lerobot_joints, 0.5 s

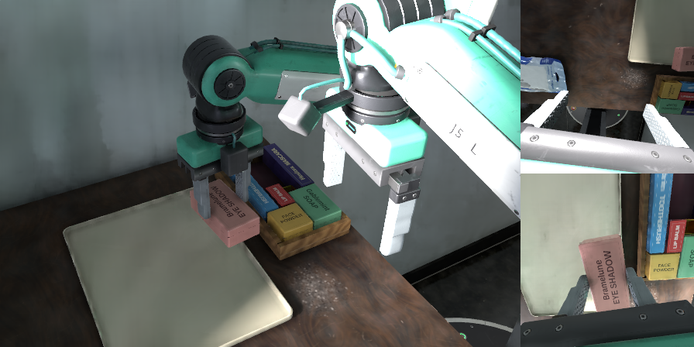R joints 8 -1 -3 98 0 -106 81, 510 -223 110, 0 0 -100, -98 -21 0, 54. L joints 46 17 -72 111 51 -105 82, 424 -9 240, 0 0 -100, 0 -100 0, 110. Torso joints 850. Camera 696 359 620, -31 -74 -60, -92 39 0
{"right_j1.pos": 8.0, "right_j2.pos": -1.0, "right_j3.pos": -3.0, "right_j4.pos": 98.1, "right_j5.pos": -0.4, "right_j6.pos": -105.8, "right_j7.pos": 80.8, "right_grip.pos": 49, "left_j1.pos": 46.2, "left_j2.pos": 16.6, "left_j3.pos": -72.4, "left_j4.pos": 110.7, "left_j5.pos": 50.8, "left_j6.pos": -105.3, "left_j7.pos": 82.0, "left_grip.pos": 100, "t1.pos": 849.5}

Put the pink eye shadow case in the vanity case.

{"right_j1.pos": 0.8, "right_j2.pos": 2.7, "right_j3.pos": 2.6, "right_j4.pos": 106.5, "right_j5.pos": 2.8, "right_j6.pos": -107.1, "right_j7.pos": 78.8, "right_grip.pos": 40, "left_j1.pos": 46.2, "left_j2.pos": 16.6, "left_j3.pos": -72.4, "left_j4.pos": 110.7, "left_j5.pos": 50.8, "left_j6.pos": -105.3, "left_j7.pos": 82.0, "left_grip.pos": 100, "t1.pos": 849.4}
